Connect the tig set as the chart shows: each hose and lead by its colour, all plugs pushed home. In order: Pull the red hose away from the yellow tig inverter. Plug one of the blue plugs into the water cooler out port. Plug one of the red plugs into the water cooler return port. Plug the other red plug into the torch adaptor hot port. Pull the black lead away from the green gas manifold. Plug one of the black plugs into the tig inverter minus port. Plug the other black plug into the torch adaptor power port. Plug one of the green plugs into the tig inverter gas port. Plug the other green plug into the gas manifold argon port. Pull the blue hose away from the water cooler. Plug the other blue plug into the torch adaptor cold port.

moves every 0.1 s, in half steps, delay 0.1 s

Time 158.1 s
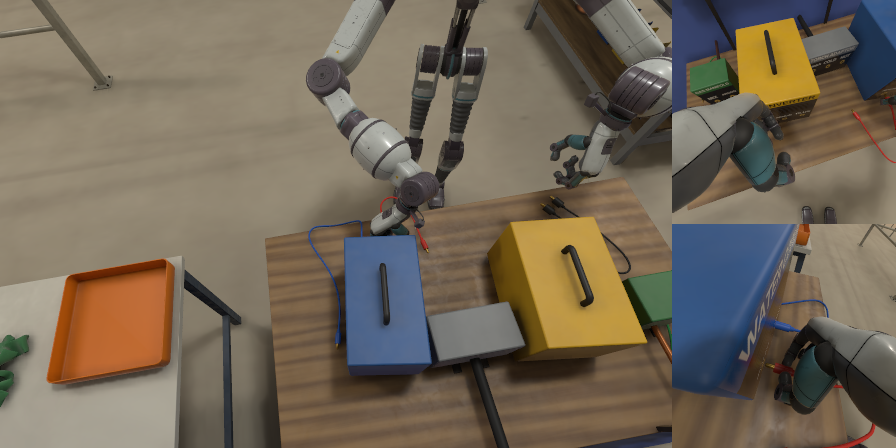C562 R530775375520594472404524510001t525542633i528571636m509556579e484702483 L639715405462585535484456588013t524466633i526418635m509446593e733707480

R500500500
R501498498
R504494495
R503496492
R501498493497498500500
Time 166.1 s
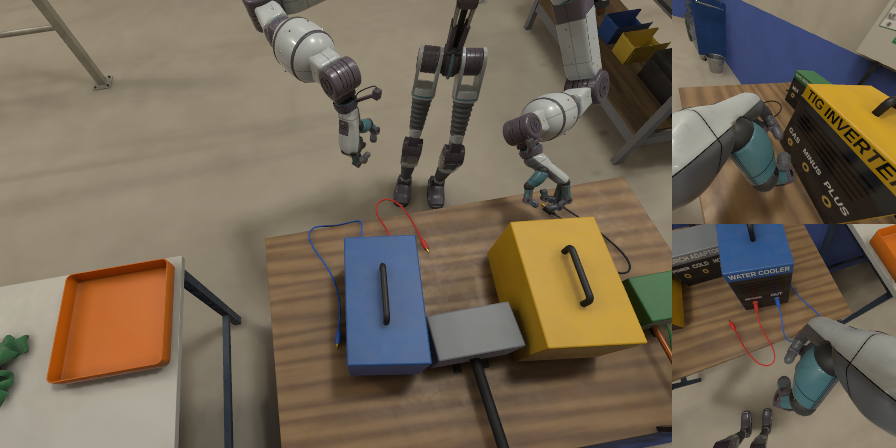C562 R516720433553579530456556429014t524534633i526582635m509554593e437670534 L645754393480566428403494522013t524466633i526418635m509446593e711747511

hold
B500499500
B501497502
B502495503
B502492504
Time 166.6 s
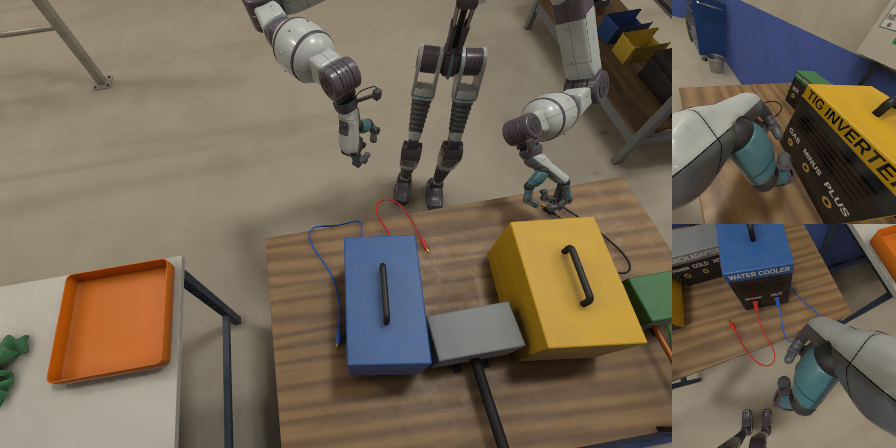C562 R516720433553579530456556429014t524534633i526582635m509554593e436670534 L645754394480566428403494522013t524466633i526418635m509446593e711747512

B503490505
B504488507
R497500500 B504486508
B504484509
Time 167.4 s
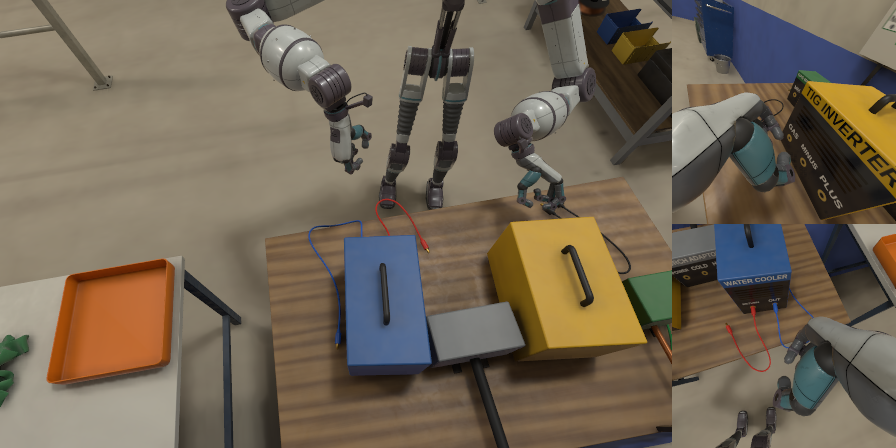C562 R509720427551579533460556427014t524534633i526582635m509554593e426670525 L640754394483566427402494517013t524466633i526418635m509446593e701747515

B508474514
L498500499 B508473515
B509471517
B509469517
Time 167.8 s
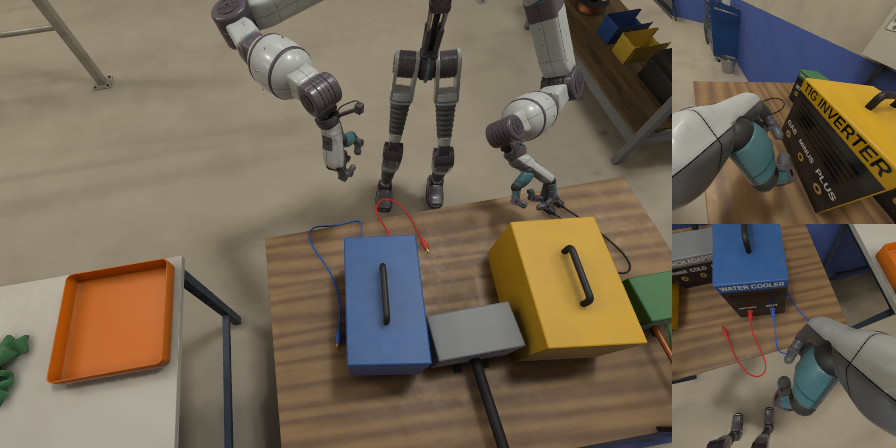C562 R503720421550579535463556426014t524534633i526582635m509554593e416670516 L635754394486566426401494513013t524466633i526418635m509446593e692747517

B510467518
B510466519
B511465520
B511464520
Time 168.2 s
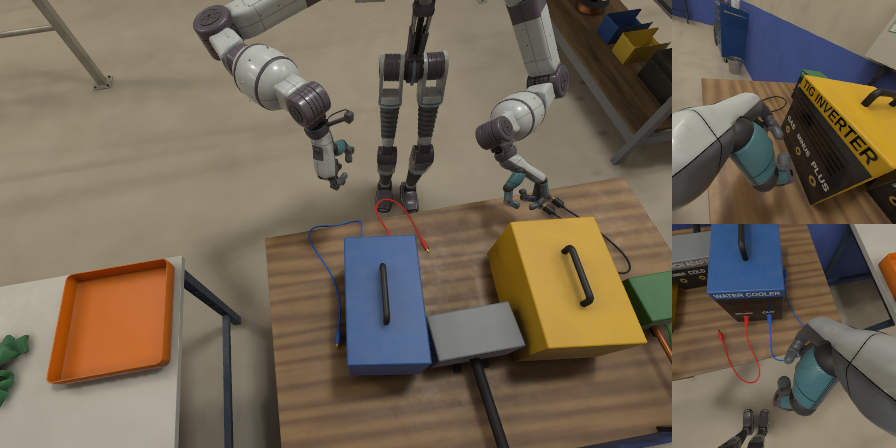C562 R497720414548579537467556424014t524534633i526582635m509554593e405670504 L630754394490566426400494507013t524466633i526418635m509446593e680747520

B512463521
B512462521
B512461522
B512461522
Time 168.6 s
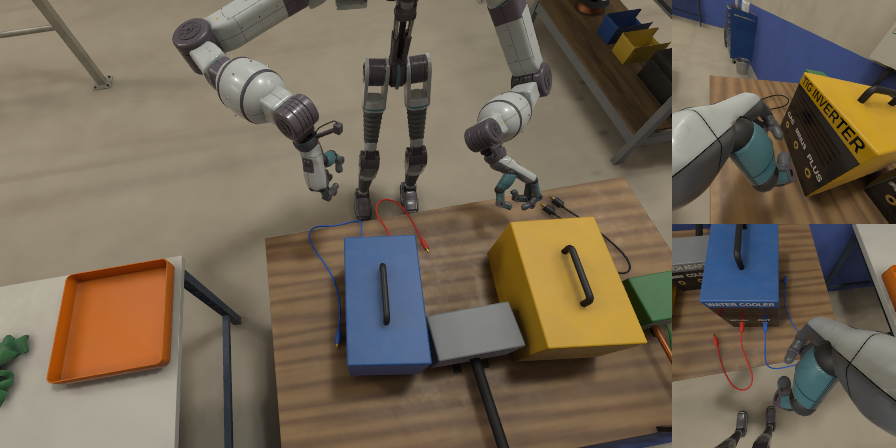C562 R491720407546579540471556422014t524534633i526582635m509554593e393670490 L625754394494566425400494502013t524466633i526418635m509446593e666747523

B513460523
B513459523
B513459523
B513459523
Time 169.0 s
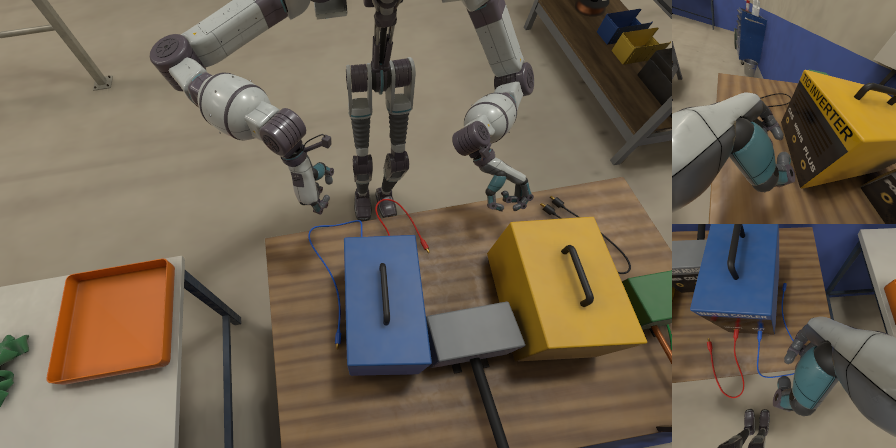C562 R483720396543579543477556420014t524534633i526582635m509554593e380670474 L618754393500566425400494494013t524466633i526418635m509446593e651747524

B513458523
B513458524
B513459524
B513459523
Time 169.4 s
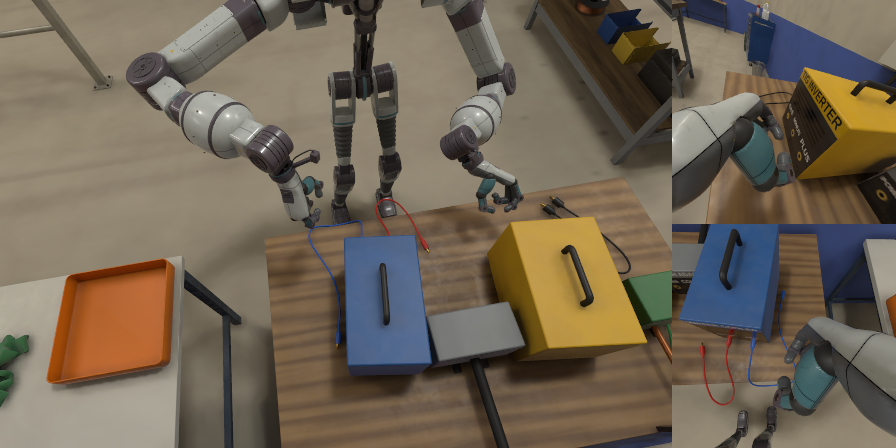C562 R476720385540579546483556419014t524534633i526582635m509554593e369670456 L611754391505566425401494488013t524466633i526418635m509446593e635747525

B512459523
B512459523
B512460523
B512461522
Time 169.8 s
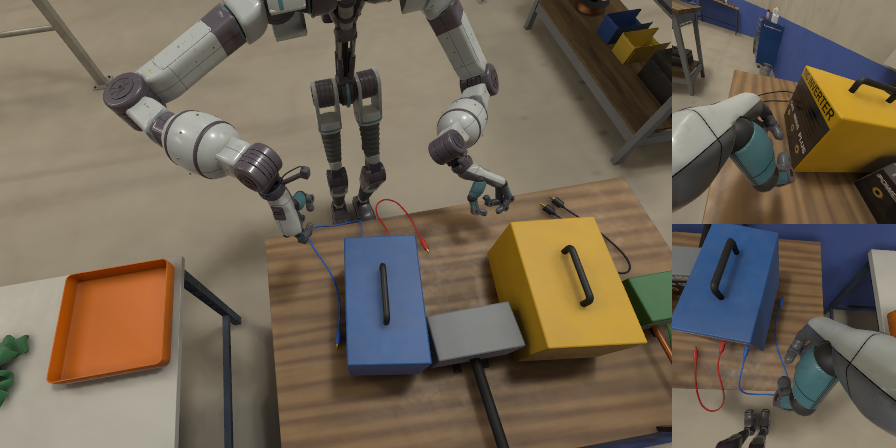C562 R471720374536579549488556418014t524534633i526582635m509554593e359670437 L605754390510566426402494481013t524466633i526418635m509446593e620747525

B512462521
B512462521
B512463521
B511465520
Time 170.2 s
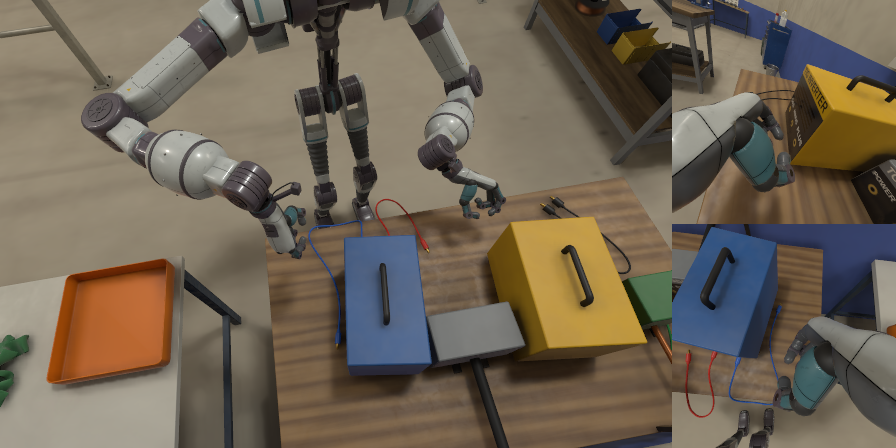C562 R466720364533579551494556417014t524534633i526582635m509554593e350670420 L599754388515566427403494475013t524466633i526418635m509446593e605747523

B510466519
B510467518
B510468518
B509470517
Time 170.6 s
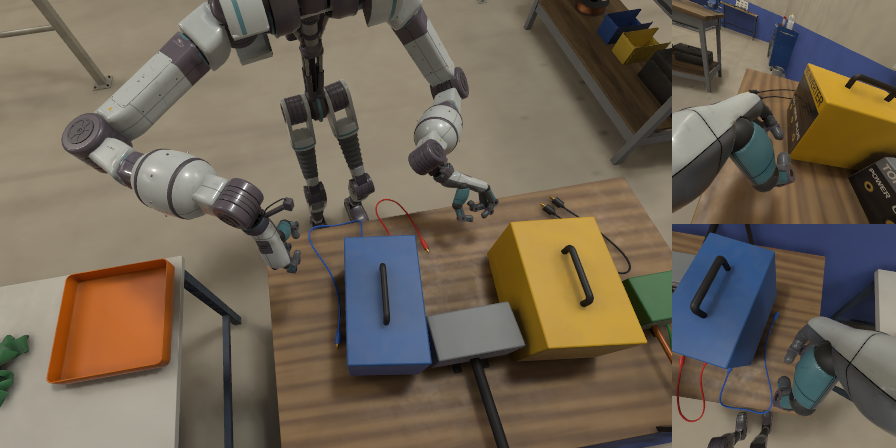C562 R463720355531579553498556417014t524534633i526582635m509554593e344670403 L594754386519566427405494470013t524466633i526418635m509446593e592747521

B508472516
B508474515
B508475514
B507477513
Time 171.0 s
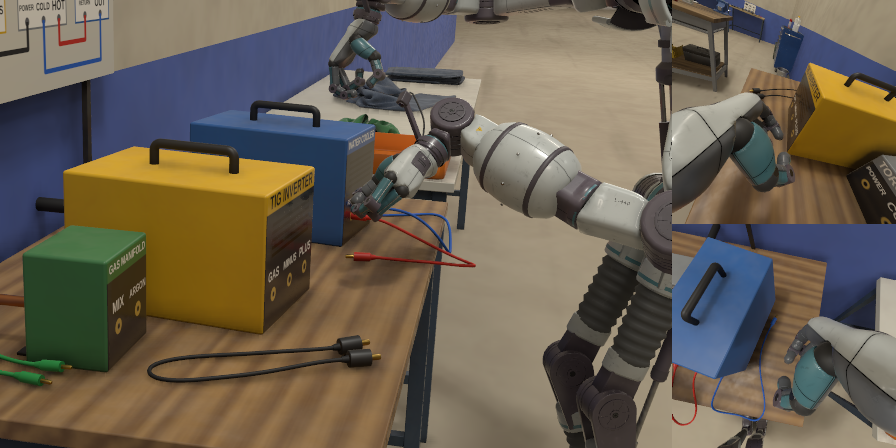C516 R521579795542579456421556525014t524534633i526582635m509554593e601529895 L513613661425566502498494600013t524466633i526418635m509446593e644606624

B506479511
B506481510
B505483510
B504485509
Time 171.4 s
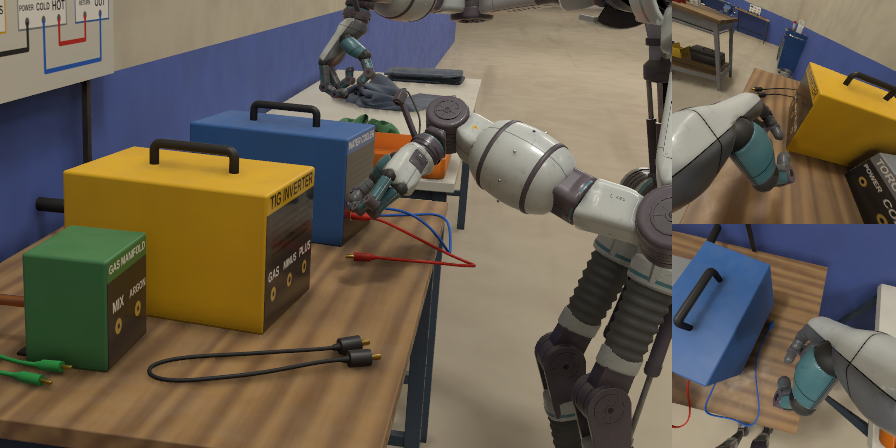C516 R515579799543579457420556523014t524534633i526582635m509554593e592529902 L512613664425566500495494600013t524466633i526418635m509446593e644606632

B504487507
B504489506
B503491505
B502493504
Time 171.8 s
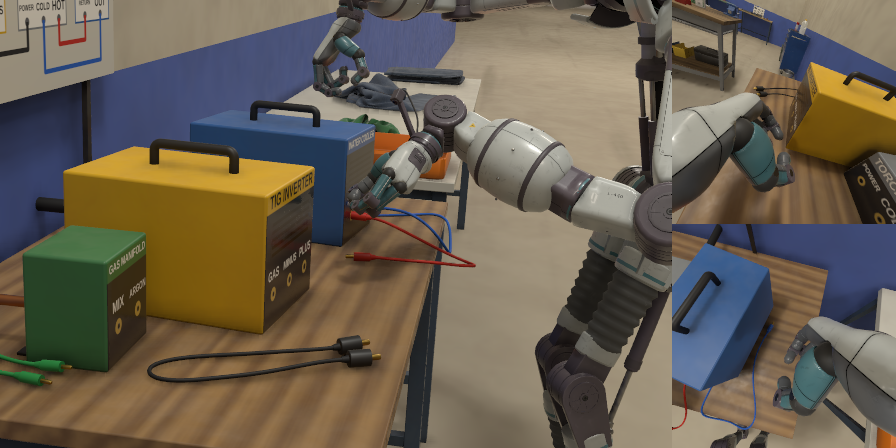C516 R512579801544579458420556521014t524534633i526582635m509554593e587529906 L512613666425566498492494600013t524466633i526418635m509446593e644606637

B501496502
hold
hold
hold
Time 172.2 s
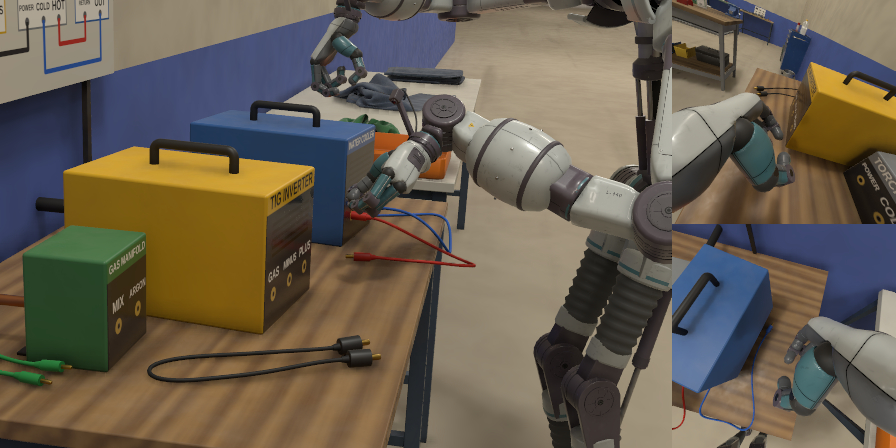C516 R511579801544579458420556521014t524534633i526582635m509554593e585529907 L512613667425566498492494599013t524466633i526418635m509446593e644606639

hold
hold
L519510519499502496500
L540522537498504489500
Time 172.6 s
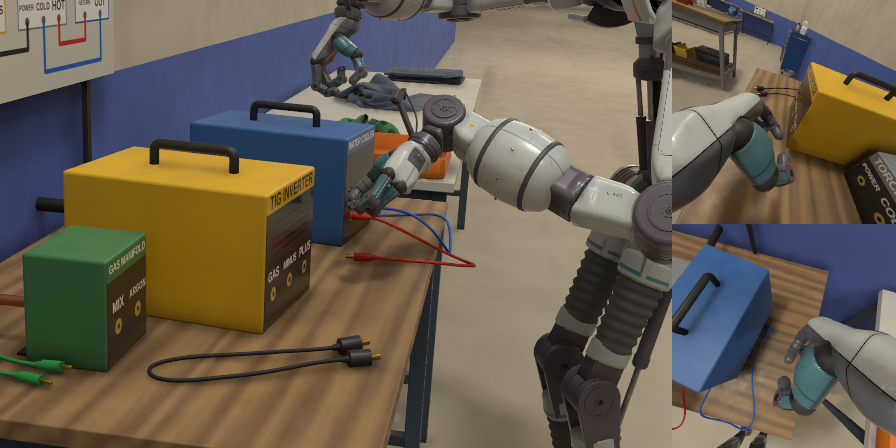C516 R511579801544579458420556521014t524534633i526582635m509554593e585529907 L512613667425566498492494600013t524466633i526418635m509446593e645606638

L558532552497504484500e521512513
L567534559497504484500e520512515
L570536562498504482500e521514518
L568538561496504482500e520518522
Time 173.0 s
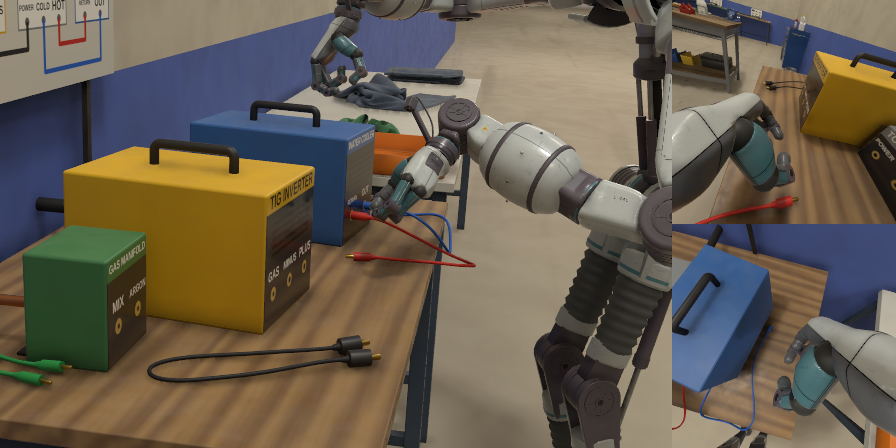C516 R512579801544579458420556521014t524534633i526582635m509554593e585529907 L525620678433574499495497600013t524466633i526418635m509446593e649608641

L556532553497504484500e514516522
L546528545498504487500e511512518
L533520532499502489500
L524514523498502493500
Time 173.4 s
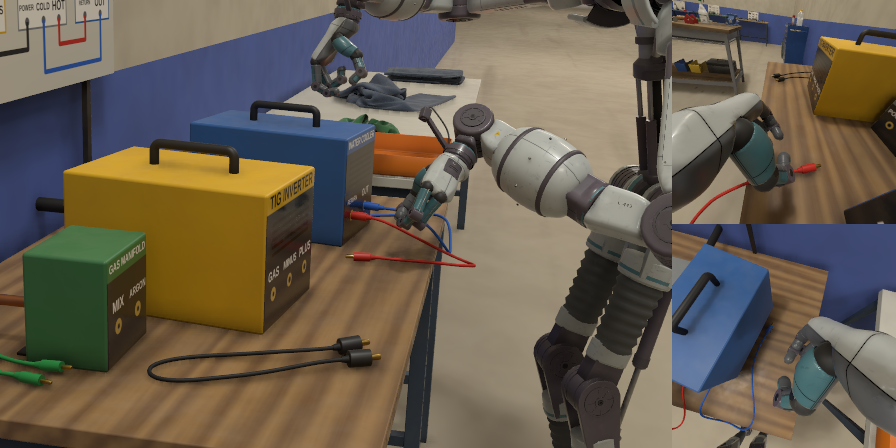C516 R512579801544579458420556521014t524534633i526582635m509554593e585529907 L537626688440580499497500600013t524466633i526418635m509446593e652612645

L513508511499502496500
hold
hold
hold
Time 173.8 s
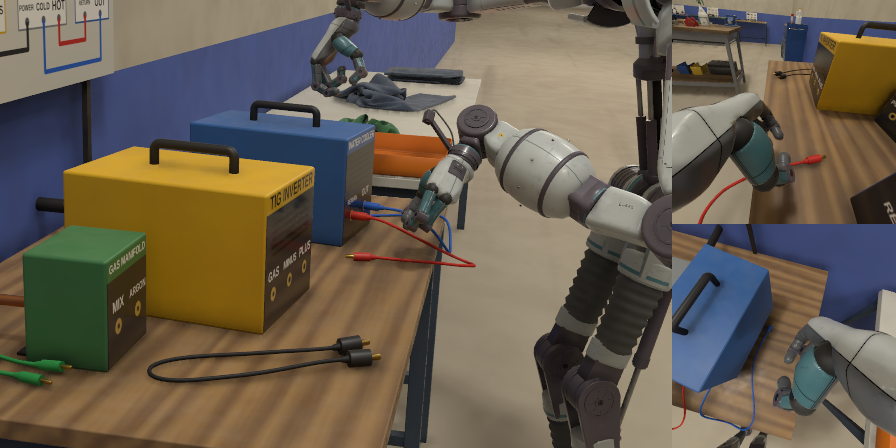C516 R512579801544579458420556521014t524534633i526582635m509554593e585529907 L540628690442582499498500600013t524466633i526418635m509446593e653612646

L478514503
L454528503
L441534505e464504519
L443536506e463502517
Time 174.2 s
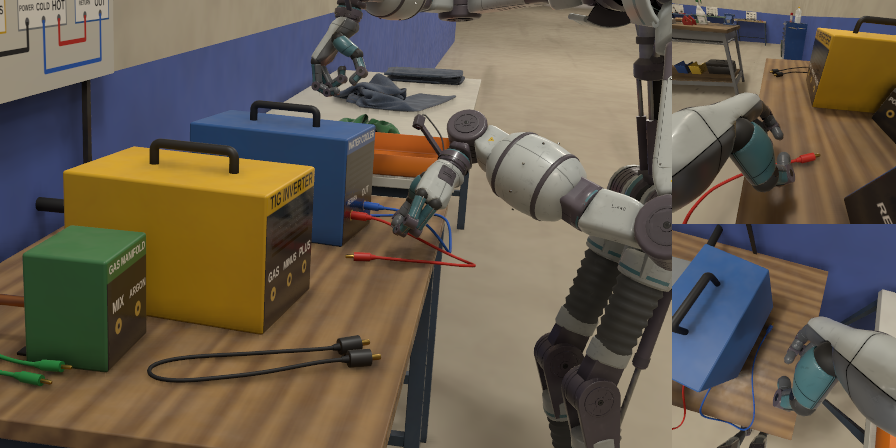C516 R512579801544579458420556521014t524534633i526582635m509554593e585529907 L533632691443582499498500600013t524466633i526418635m509446593e651613649

L447534505500502500500
L459532503
L470524502
L482524502
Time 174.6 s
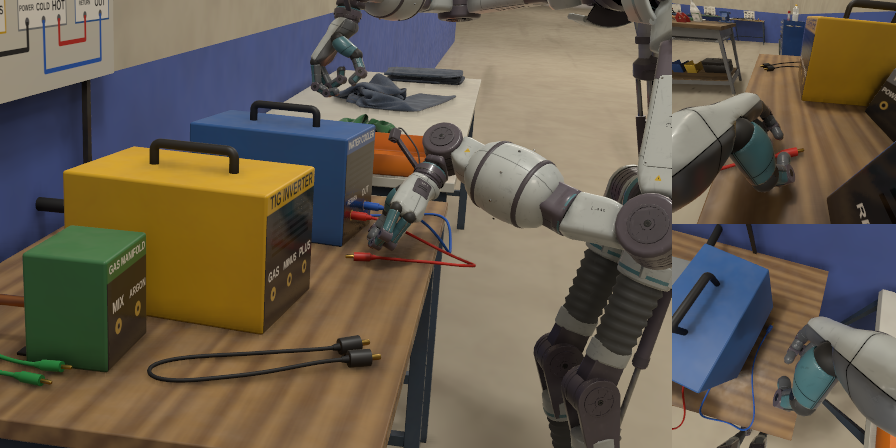C516 R511579801544579458420556521014t524534633i526582635m509554593e585529907 L523638692443582499499500600013t524466633i526418635m509446593e644614652

L492526499
L498524499
L500516500
hold
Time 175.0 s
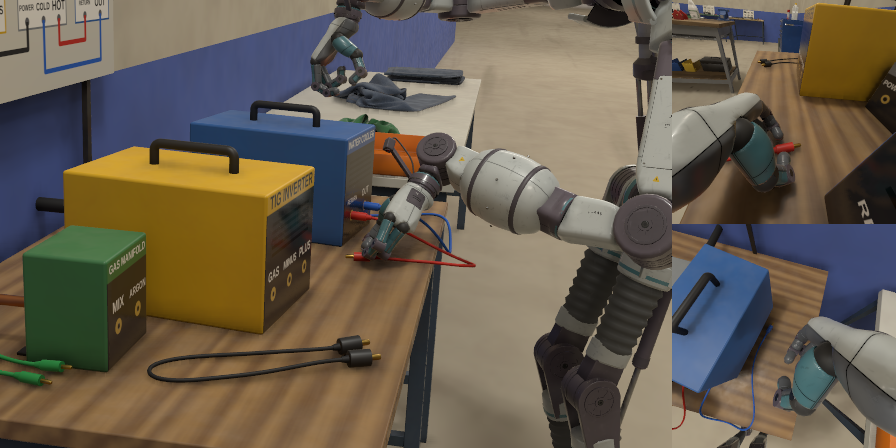C516 R512579801544579458420556521014t524534633i526582635m509554593e585529907 L521643692443582499499500600013t524466633i526418635m509446593e644615654

hold
hold
L500504500
L500508500e498498495
L500510500
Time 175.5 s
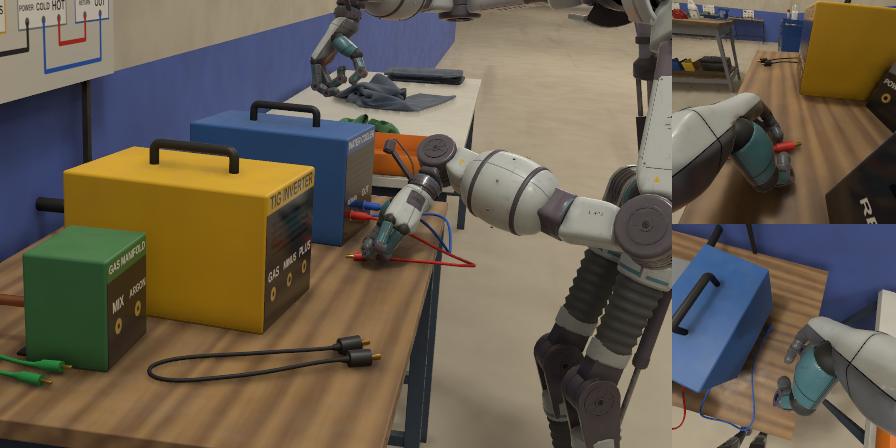C516 R512579801544579458420556521014t524534633i526582635m509554593e585529907 L521644692443582499499500600013t524466633i526418635m509446593e644615654

L501510498
L500510500
L500510500
L500500500
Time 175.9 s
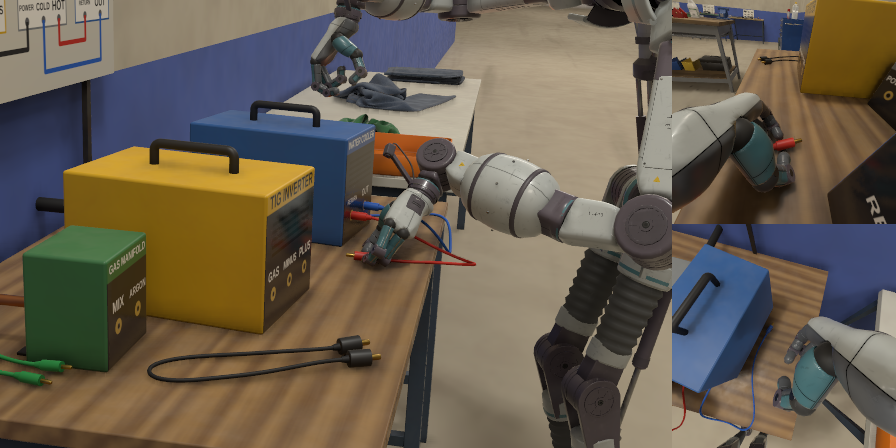C516 R512579801544579458420556521014t524534633i526582635m509554593e585529907 L521646692443582499499500600013t524465633i526418635m509446593e644615654

Lm500499500
hold
hold
hold
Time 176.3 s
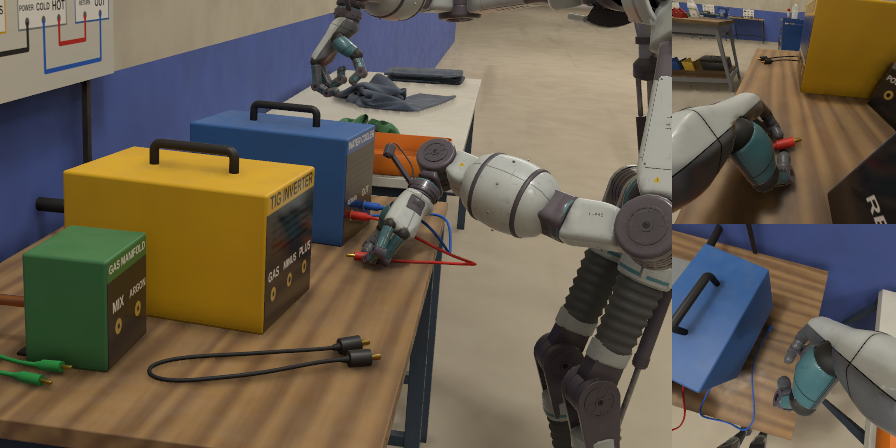C516 R511579801544579458420556521014t524534633i526582635m509554593e585529907 L521646692443582499499500600013t524465633i526418635m509445593e644615654

hold
hold
Lt500497500i500503501
Lt500495500i500504501
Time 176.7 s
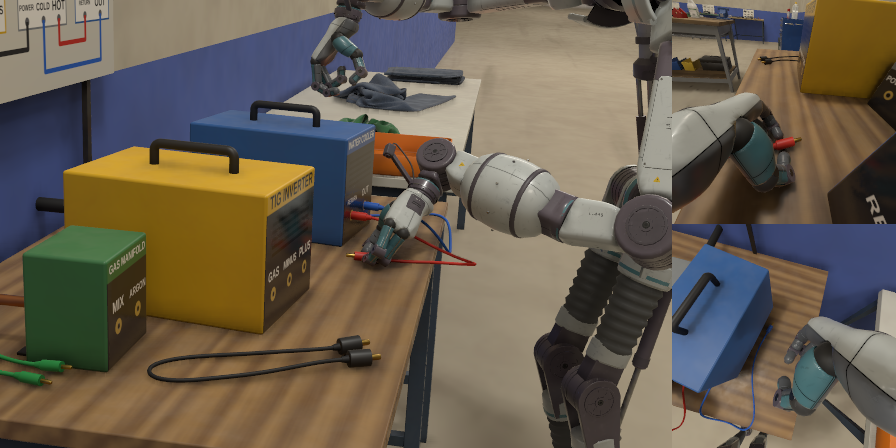C516 R512579801544579458420556521014t524534633i526582635m509554593e585529907 L521646692443582499499500600013t524465633i526418635m509445593e644615654

Li501505500
Li501506500
Li501506500
Lt500499500i500500499
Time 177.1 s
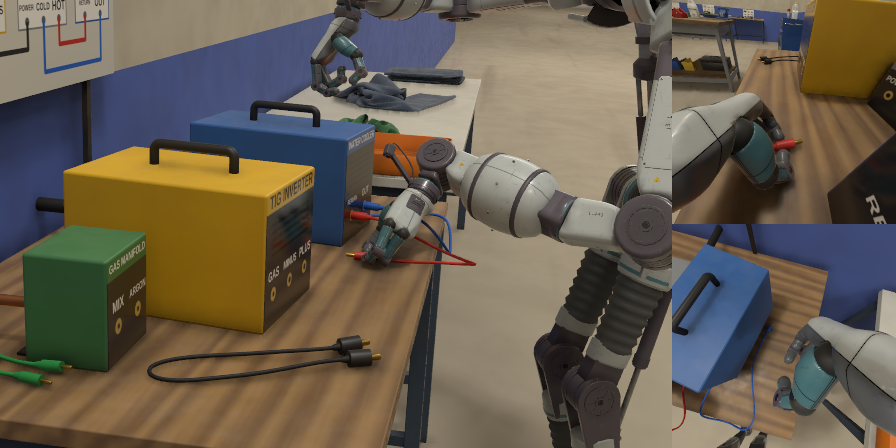C516 R512579801544579458420556521014t524534633i526582635m509554593e585529907 L521646692443582499499500600007t524461633i526423636m509445593e644615654

Lt500497500
Lt500499499i500503499m500500499
Lt500498498i501507499m500501496
L500502500t500500499i501506499
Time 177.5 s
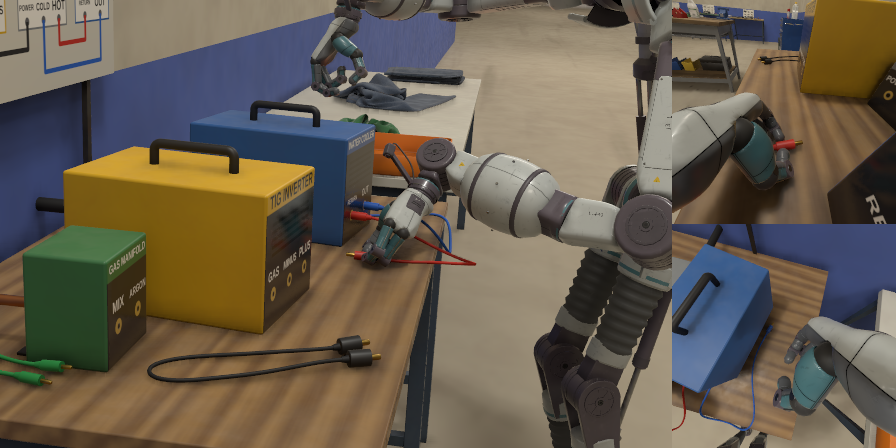C516 R512579801544579458420556521014t524534633i526582635m509554593e585529907 L521646692443582499499500600004t524459633i527424635m509445593e644615654

Lt500498499i501504499m500500496
L500504500t500497499i500504499m500500496
Lm500500496
L500502500m500500496
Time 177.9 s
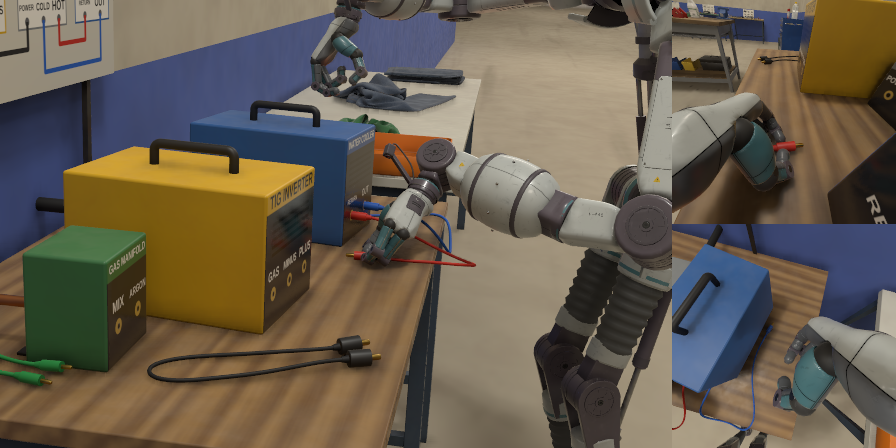C516 R512579801544579458420556521014t524534633i526582635m509554593e585529907 L521646692443582499499500600003t524460633i527428635m509446587e644615654

Lt500496499i501504498m500500496
Lt500495498i501505497m500500496
Li501506497m500500497
Lt500494498m500499497
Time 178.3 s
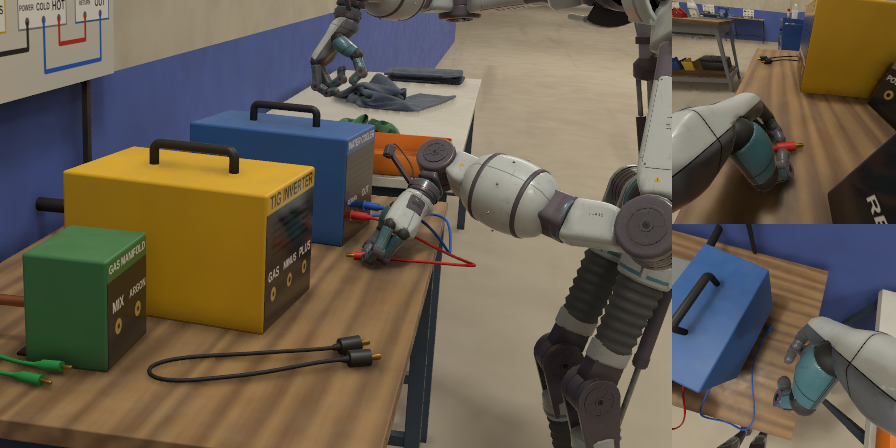C516 R512579801544579458420556521014t524534633i526582635m509554593e585529907 L521646692443582499499500600003t524460633i527428635m509446582e644615654

Lt500493498
hold
Li501506497m500499499
L503488499t501489495i502510495m500500501
L509462499t502483492i503516491
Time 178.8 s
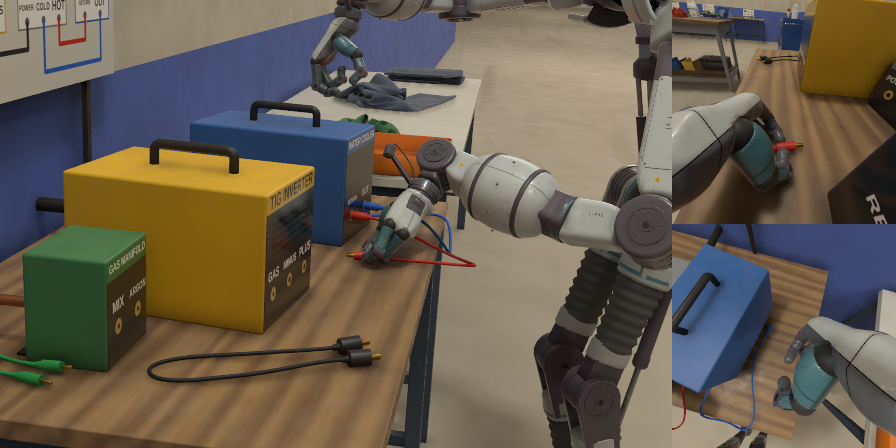C516 R512579801544579458420556521014t524534633i526582635m509554593e585529907 L522646692443582499499500600003t524460633i527428635m509444579e644615654

L504448499506502500500t503481490i504518489m500500501
L490458499519506500500t503480490i504519489m500500499e497492484
L473480499528510499500e498490482
L461500497534510499500e498492487
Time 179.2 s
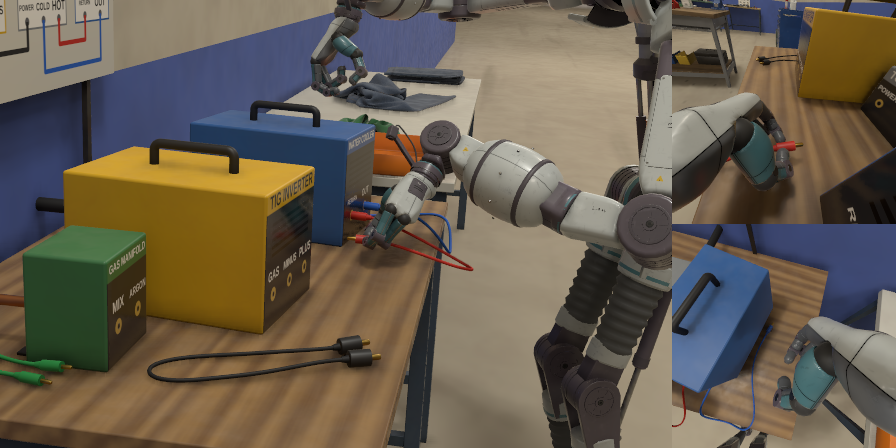C516 R512579801544579458420556521014t524534633i526582635m509554593e585529907 L521637692443582508502491600002t524459633i527429635m509445579e644614652

L450508498537512498500e494494492
L444510496537512498500e486494491
L434500494537512498500e473492493
L427490492537510496500e461488495
